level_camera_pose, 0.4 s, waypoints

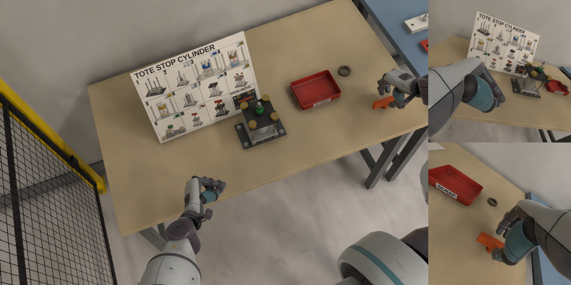R 468 1286 795, -1 100 5, -31 -5 95, 35, tips 22 30 153, 30 86 154, 6 86 154. L -129 1206 457, 64 64 42, 55 0 -83, 0, tips 12 -55 151, 27 -55 152, 9 -54 92. Base. Camera 1350, -11 89 45, 99 12 0
R617821449499600505469495595035t500500500i500500500m500500500 L468802364564564542555500417000t500500500i500500500m500500500 B500500500

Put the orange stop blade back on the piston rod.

R617827449498600505469495595036t499499500 Lt509504502i498490503
